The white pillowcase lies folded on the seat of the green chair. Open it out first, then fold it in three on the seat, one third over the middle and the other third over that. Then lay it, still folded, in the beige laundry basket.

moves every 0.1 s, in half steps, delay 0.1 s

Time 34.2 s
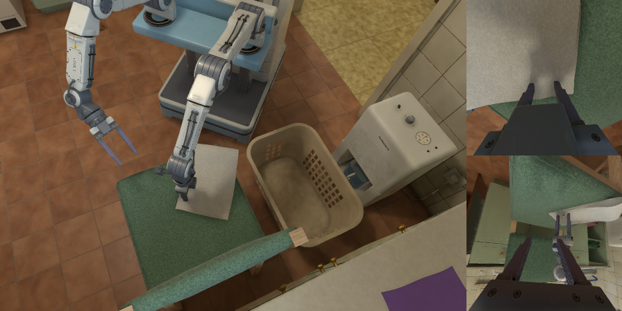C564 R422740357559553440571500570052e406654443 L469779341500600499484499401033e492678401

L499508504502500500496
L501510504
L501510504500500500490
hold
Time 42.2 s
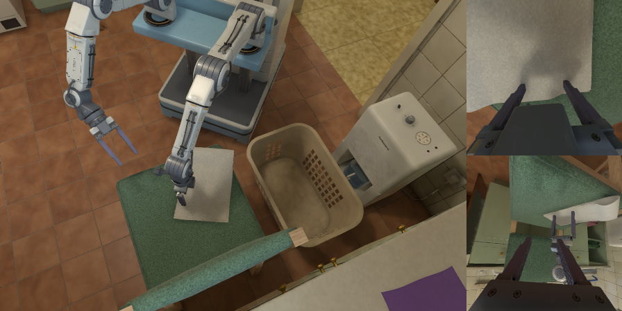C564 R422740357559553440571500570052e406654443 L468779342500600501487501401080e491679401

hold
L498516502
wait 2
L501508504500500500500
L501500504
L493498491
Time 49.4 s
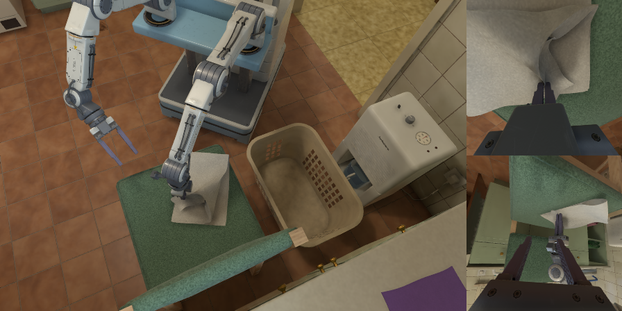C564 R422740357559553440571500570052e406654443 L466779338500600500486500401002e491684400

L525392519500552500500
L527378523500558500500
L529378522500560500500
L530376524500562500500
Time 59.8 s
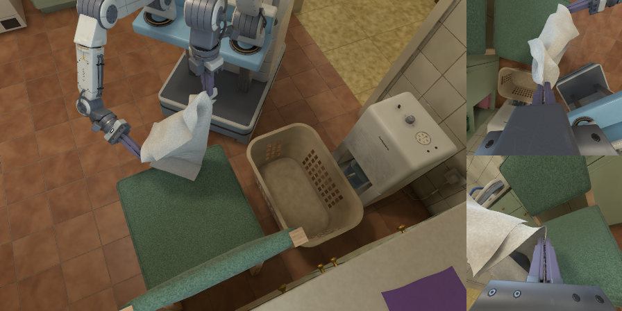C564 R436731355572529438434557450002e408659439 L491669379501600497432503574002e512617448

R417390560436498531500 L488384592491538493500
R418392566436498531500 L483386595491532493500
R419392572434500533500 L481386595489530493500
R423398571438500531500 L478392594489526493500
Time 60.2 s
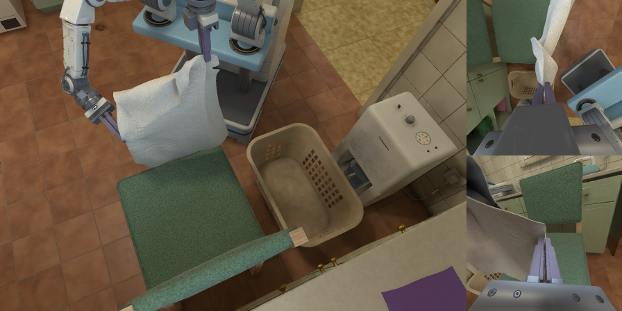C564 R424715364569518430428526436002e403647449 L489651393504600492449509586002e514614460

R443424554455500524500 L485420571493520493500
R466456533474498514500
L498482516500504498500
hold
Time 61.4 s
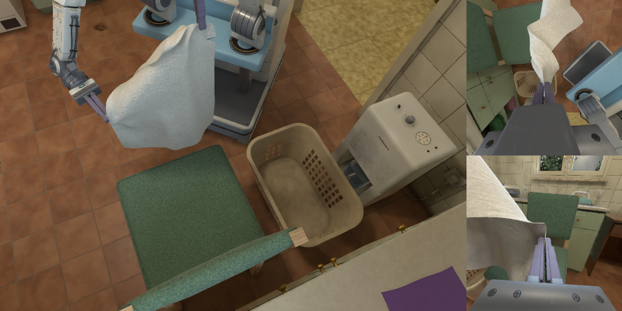C564 R415703372568509427427501432002e399641457 L487639404506599488459513590002e515613466

hold
hold
hold
hold
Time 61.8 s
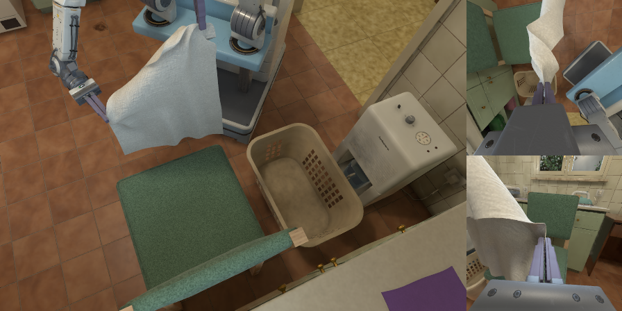C564 R415703372568509427427501432002e399641457 L487639404506599488459513590002e515613466

hold
hold
hold
hold
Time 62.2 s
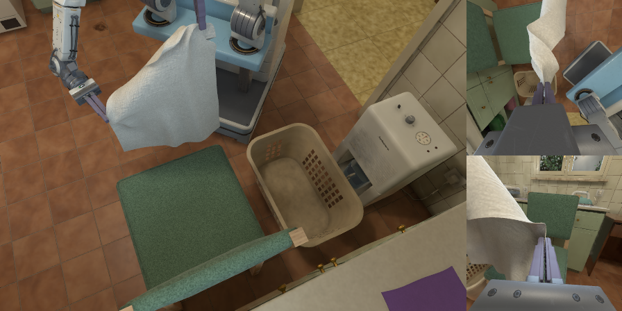C564 R415703372568509427427501432002e399641457 L487639404506599488459513590002e515613466

hold
hold
hold
hold
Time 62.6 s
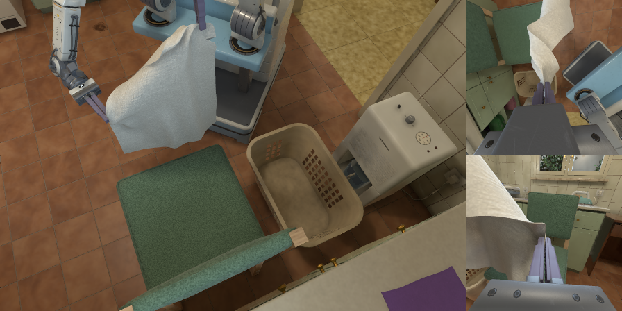C564 R415703372568509427427501432002e399641457 L487639404506599488459513590002e515613466

hold
hold
hold
hold
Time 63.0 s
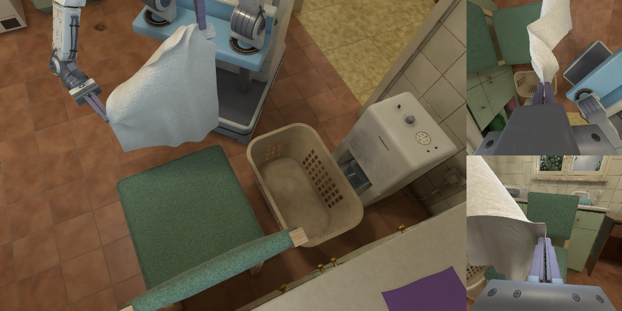C564 R415703372568509427427501432002e399641457 L487639404506599488459513590002e515613466

hold
hold
hold
hold
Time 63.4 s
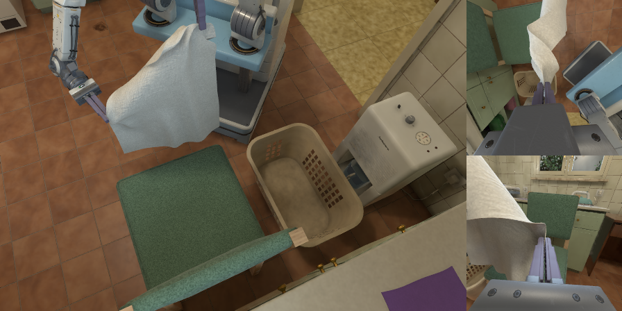C564 R415703372568509427427501432002e399641457 L487639404506599488459513590002e515613466

hold
hold
hold
hold
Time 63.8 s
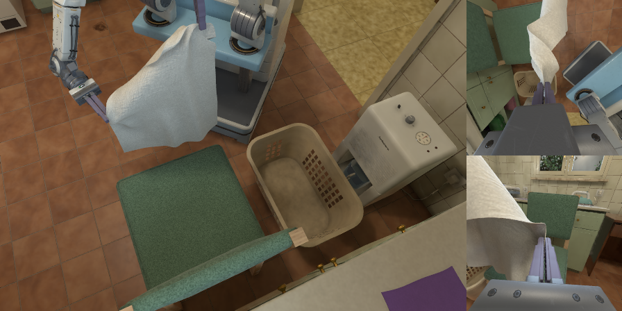C564 R415703372568509427427501432002e399641457 L487639404506599488459513590002e515613466

hold
hold
hold
hold
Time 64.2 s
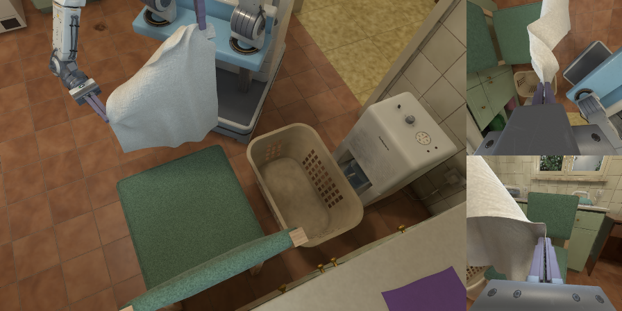C564 R415703372568509427427501432002e399641457 L487639404506599488459513590002e515613466

hold
hold
hold
hold
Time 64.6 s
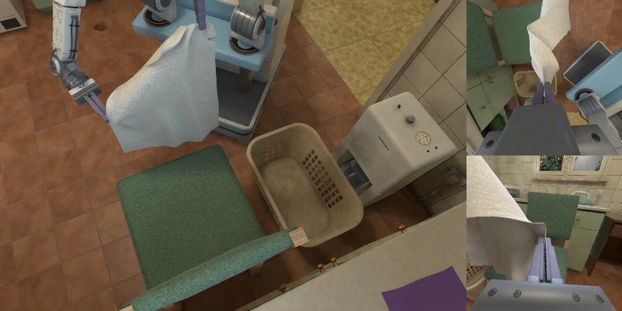C564 R415703372568509427427501432002e399641457 L487639404506599488459513590002e515613466

hold
hold
hold
hold
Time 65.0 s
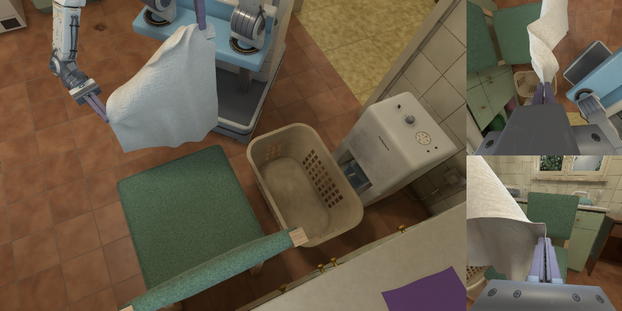C564 R415703372568509427427501432002e399641457 L487639404506599488459513590002e515613466

hold
hold
hold
hold
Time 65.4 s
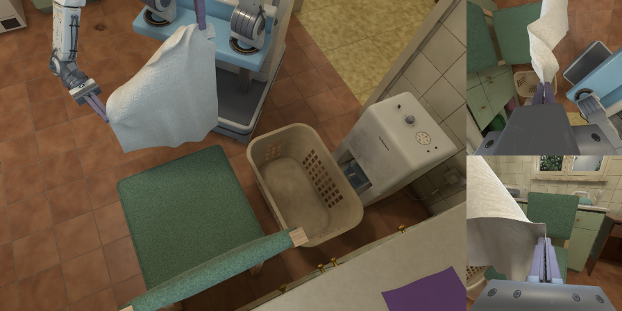C564 R415703372568509427427501432002e399641457 L487639404506599488459513590002e515613466

hold
hold
hold
hold
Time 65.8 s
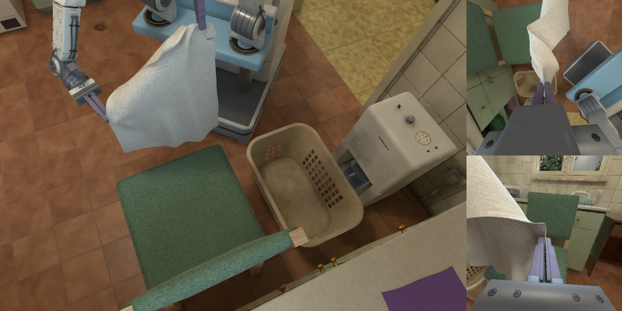C564 R415703372568509427427501432002e399641457 L487639404506599488459513590002e515613466

hold
hold
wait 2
R497536504500502502500 L497538506502500502500
R495572509503504504500 L494576515506500503500
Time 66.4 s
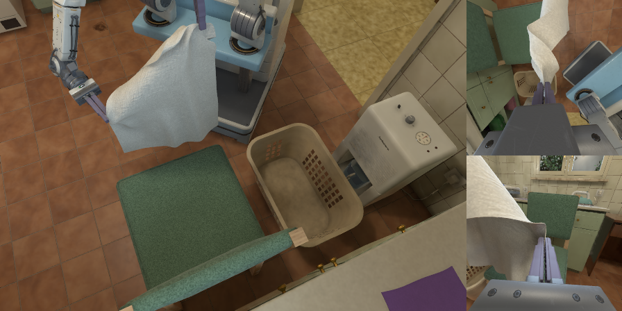C564 R415703372568509427427501432002e399641457 L487639404506599488459513590002e515613466

R494606513505506505500 L492610519511500505500
R494616513505506505500 L494620519511500507500
R497608506505506505500 L501612506511500507500
R501594492505506505500 L509600491509500505500
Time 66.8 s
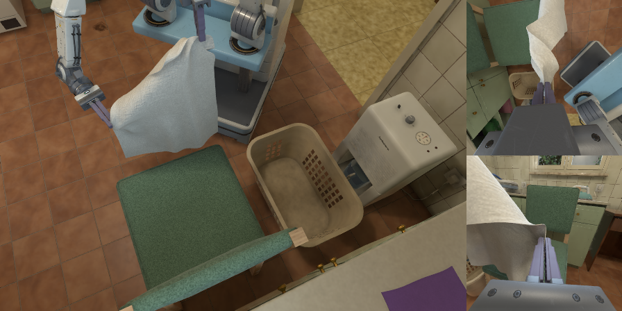C564 R414715374566511426425500434002e395647454 L485653406504600492458509590002e518612471

R510572472505506505500 L521580463509500505500
R520552455507506507500 L532562439506500503500
R528534438507508507500 L543544413
R532518425507508507500 L549530399504500501500
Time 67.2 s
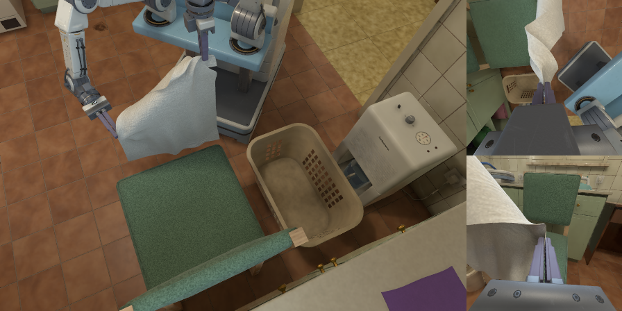C564 R415728371564515424423500436002e394654449 L488667402501600497458503591002e518612470

R535512419507508505500 L553524388
R535510417505508505500 L557524383502500502500
R535514419505510505500 L557530383
R534520421507510505500 L555536386
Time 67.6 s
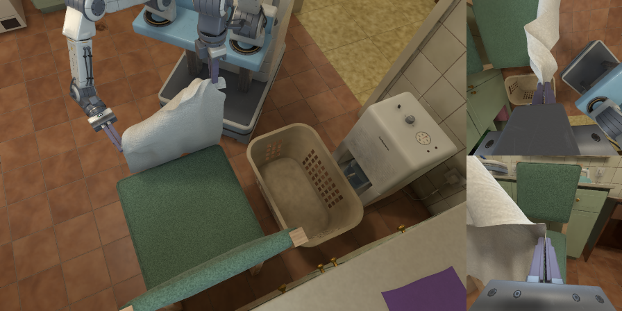C564 R420731359560519423421500438002e400656444 L495671386500600500458500591002e515615456

R534528423507510505500 L554544390500500500500
R532534423509510507500 L552550392
R532540425509512507500 L552556392
R531542427509512507500 L552560394
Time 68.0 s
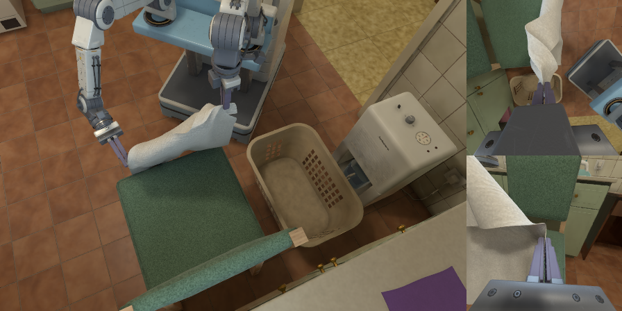C564 R426735347556524421418500442002e406661439 L503678369500600500458500591002e515620441

R529544430509512507500 L551564396
R527548432509512507500 L549570401
R527556434509512507500 L544576405
R526562438511514507500 L543584412
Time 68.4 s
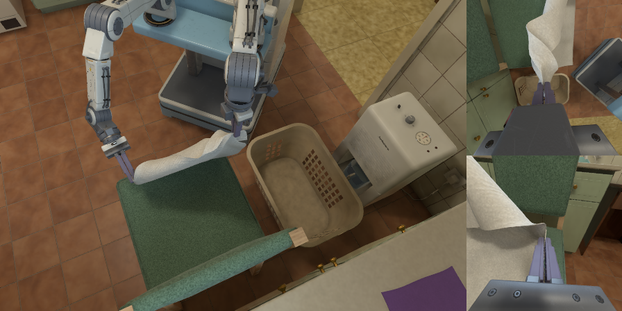C564 R430741336551529419415500447002e412667434 L511687353500600500458499591002e517630425

R524568440511514507500 L537592418
R524574442511514507500 L536600424
R523578442511514507500 L535604427
R523576446511514507500 L531602433
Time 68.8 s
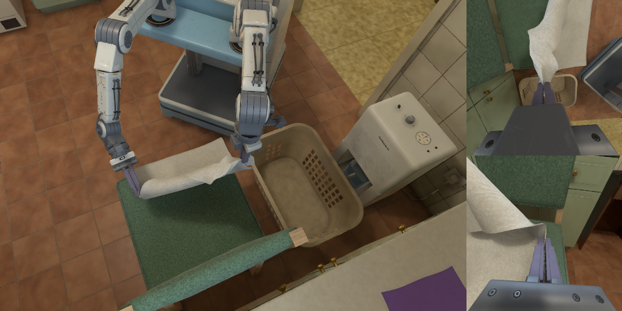C564 R434751327544536418412500453002e417676430 L517701340500600500458500591002e519642412

R517556461 L524576450
R509532477
hold
hold
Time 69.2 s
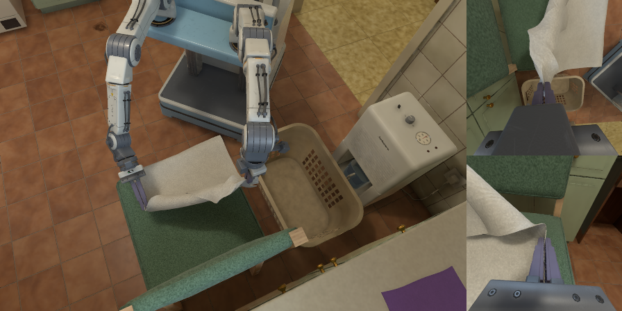C564 R437761320539541417409500458002e421687427 L521714331500600500458500591002e521654404

R500502500500502500500
hold
hold
hold
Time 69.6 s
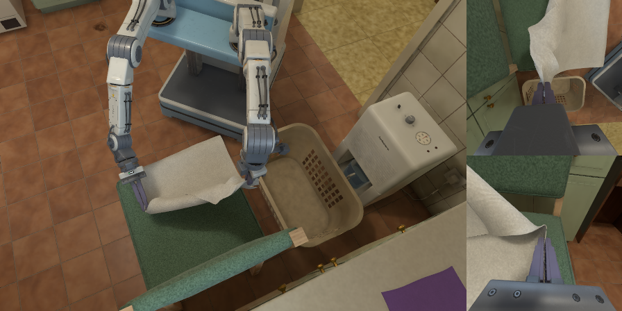C564 R437762319538541417409500458002e422687427 L522714330500600500458500591002e521655404

hold
hold
hold
hold
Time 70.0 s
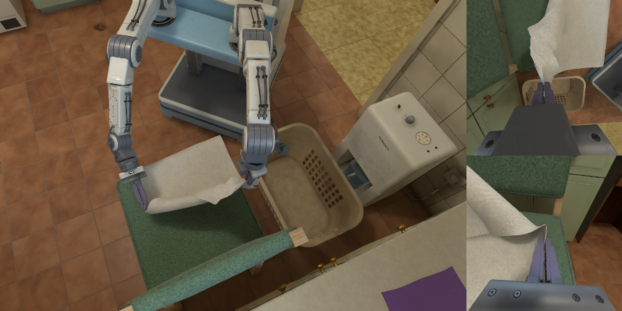C564 R437762319538541417409500458002e422687427 L522714330500600500458500591002e521655404

hold
hold
hold
hold
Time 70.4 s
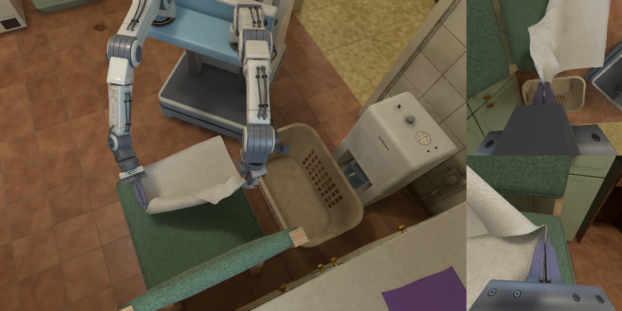C564 R437762320538541417409500458002e422687427 L522714330500600500458500591002e521655404

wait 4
R498504500 L501538496
R498510500502500500500 L505574491
R498516502502500502500 L507610489
R498518502 L507620489
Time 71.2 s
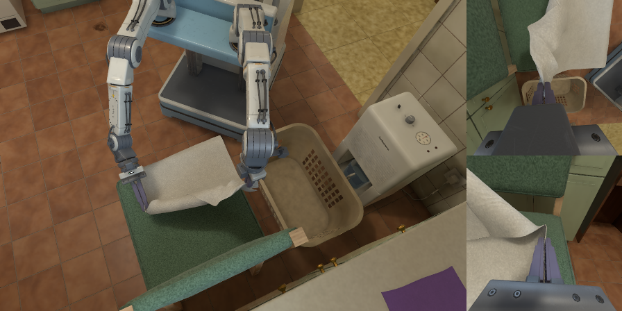C564 R437763320538541417409500458002e422688427 L522721330500600500458500591002e521656403

R498516502502502502500 L501622496502500502500
R498518502 L497624504504500503500
R498518502502502502500 L490622517506500503500
R497518504504502501500 L485620526509500505500
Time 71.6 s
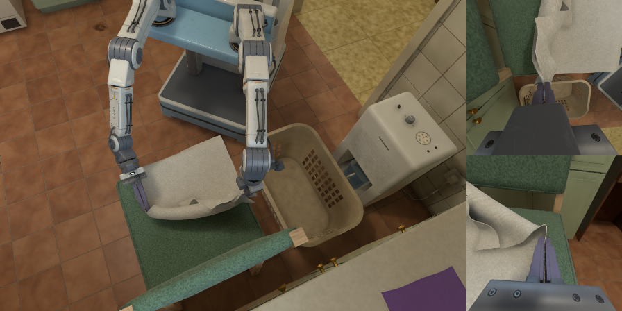C564 R437765320537542417409500459002e422689427 L522739329499600502458498591002e522661401

R497518504504504501500 L479616539511500505500
R495518505504504501500 L474612548511500507500
R495520505504504501500 L468606559513500506500
R495518507504504503500 L464600565511500505500
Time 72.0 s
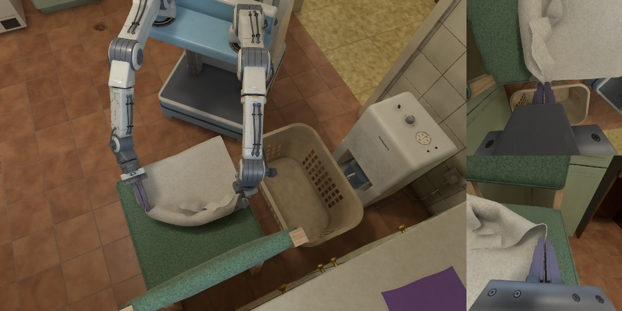C564 R436768321536544418408500460002e422690427 L519757335496600507458492590002e521666399

R495516507 L461596572511502505500
R497516508504502501518 L461588572508500503526
R497510506 L469564557
R497506506502500500510 L481536535502500502516
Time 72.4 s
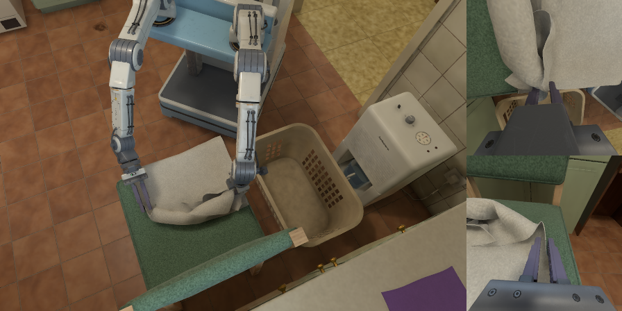C564 R436771322534546418408500461020e422691427 L513772345494599512459487590028e519668398

R495496511 L490510517
R492490517 L495492511498500500500
R486476532 L495464511494500497500
R478464547 L494438515487500494500
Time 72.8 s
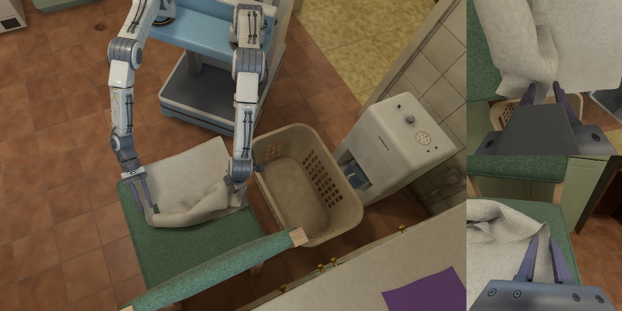C564 R435770323534547418408500461024e422690427 L511774349494599512459486590036e518667398

R474454564 L491412523481500491500
R473452568 L490402532479500491500
R479464555 L490424530483500492500
L494454519
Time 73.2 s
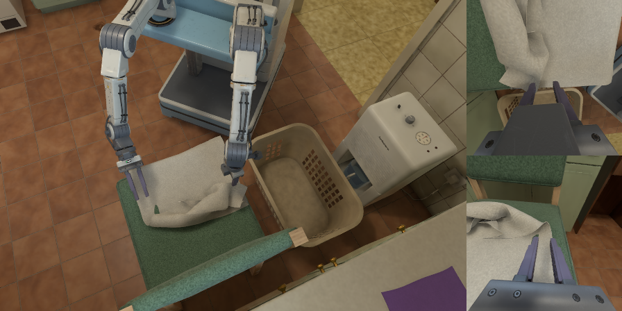C564 R431764332534547418408500462024e419678429 L510762352498600503458497591036e516653405

hold
hold
hold
hold
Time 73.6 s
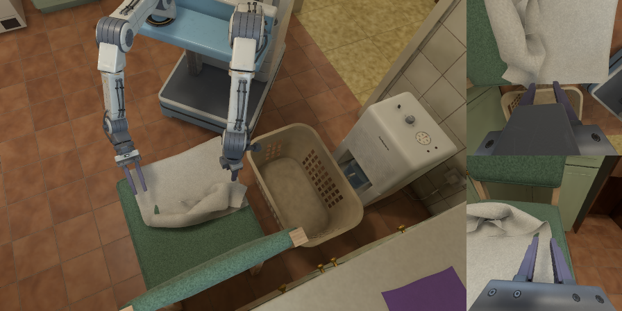C564 R430762335534547418408500461024e418674430 L510758354500600500458500591036e515646409

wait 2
R491500519509512481528 L486520546510494485508
R481502541519524461500 L474540592520488469500
R472502560527534446500 L470554637524484452500
R469502567530538437500 L478554652522482440500
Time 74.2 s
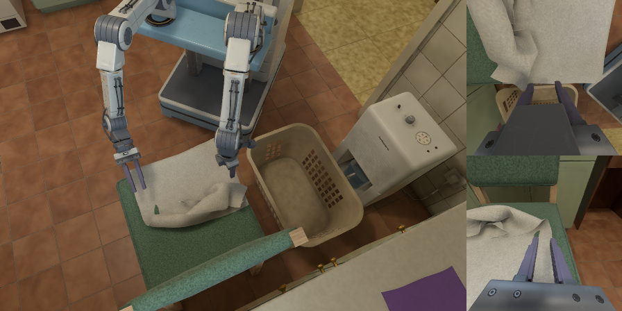C564 R428763339534547419406512468024e417672431 L507762361508600506455498589044e512647409

R469502569532540435500 L491544655511486432500
R467502569532540435500 L501532645500490427500
R467502571532540435500 L511520628484496425500
R469502571532540435500 L514510605470502429500
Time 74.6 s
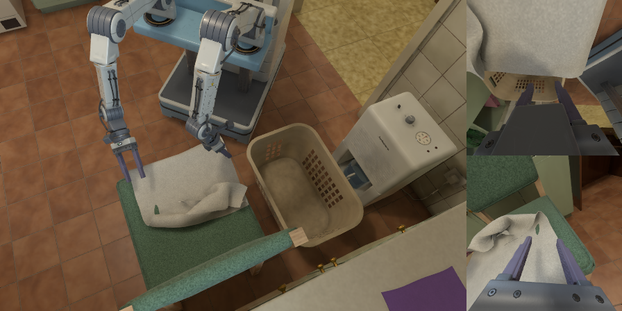C564 R424763349533549420412547492052e413667434 L506769385541590514450510586044e497649412

R469504571532540435500 L513500581455510437500
R469502569532540435500 L508496561445518449500
R469504569532540435500 L498494545438526462500
R469504569532540435500 L484496532434532475500
